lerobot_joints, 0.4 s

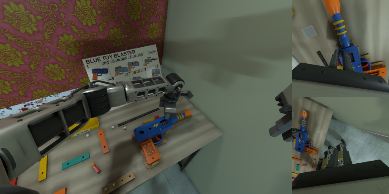R joints -19 126 23 130 -63 69 -117, 322 -269 287, 0 0 -100, -26 -97 0, 15. L joints 64 2 -78 60 -118 86 153, 495 -12 55, 0 0 -100, -99 -12 0, 15. Torso joints 471. Base. Head 12 45. Camera 120 17 547, 69 15 -71, 21 -98 0
{"right_j1.pos": -18.9, "right_j2.pos": 125.8, "right_j3.pos": 22.8, "right_j4.pos": 129.8, "right_j5.pos": -63.0, "right_j6.pos": 69.3, "right_j7.pos": -117.0, "right_grip.pos": 14, "left_j1.pos": 63.6, "left_j2.pos": 2.3, "left_j3.pos": -78.0, "left_j4.pos": 59.7, "left_j5.pos": -118.2, "left_j6.pos": 85.6, "left_j7.pos": 152.9, "left_grip.pos": 13, "t1.pos": 471.0, "forward.pos": 0.0, "left.pos": 0.0, "turn_left.pos": 0.0, "pan.pos": 12.1, "tilt.pos": 45.0}

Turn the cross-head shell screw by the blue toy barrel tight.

{"right_j1.pos": -18.9, "right_j2.pos": 125.8, "right_j3.pos": 22.8, "right_j4.pos": 129.8, "right_j5.pos": -63.0, "right_j6.pos": 69.3, "right_j7.pos": -117.0, "right_grip.pos": 14, "left_j1.pos": 63.5, "left_j2.pos": 2.5, "left_j3.pos": -77.9, "left_j4.pos": 60.1, "left_j5.pos": -118.1, "left_j6.pos": 85.5, "left_j7.pos": 153.2, "left_grip.pos": 10, "t1.pos": 471.0, "forward.pos": 0.0, "left.pos": 0.0, "turn_left.pos": 0.0, "pan.pos": 12.1, "tilt.pos": 45.0}
